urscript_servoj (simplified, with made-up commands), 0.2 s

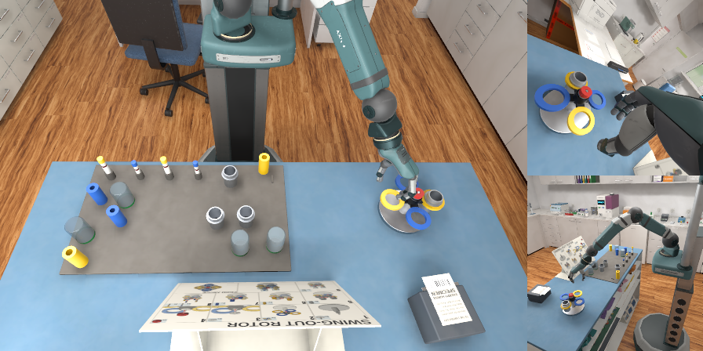R joints -38 48 83 9 -6, 598 431 168, 7 -2 -100, 74 67 4, 51, tips 15 14 124, 21 80 126, 4 80 125. Torso joints 748. Base. Camera 1039 51 862, -56 5 -83, 2 100 4
servoj([-0.6592, 0.8401, 1.4565, 0.1554, -0.0987])
rq_move(119)
set_thumb([0.015, 0.014, 0.124])
set_index([0.021, 0.080, 0.126])
set_middle([0.004, 0.080, 0.125])
set_torso([0.748])
set_base([0.000, 0.000, 0.0000])

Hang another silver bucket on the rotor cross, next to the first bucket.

servoj([-0.5898, 0.7886, 1.5739, 0.1016, -0.1240])
set_thumb([0.015, 0.013, 0.124])
set_index([0.021, 0.081, 0.126])
set_base([0.000, 0.000, 0.0002])
